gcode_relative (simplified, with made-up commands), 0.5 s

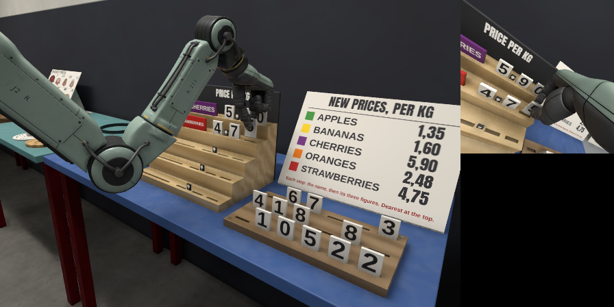R 704 -14 197, 12 2 -99, 98 16 12, 0, tips 19 46 148, 22 67 151, 8 53 81, -13 50 72. Base. Camera 189 -633 369, 56 77 -31, 81 -58 2

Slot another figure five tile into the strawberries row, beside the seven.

G91 G1 X-0.9 Y2.9 Z-14.6 A0.5 B0.5 C-1.0 S0.0
M100 (thumb) 1.1 -0.4 0.1
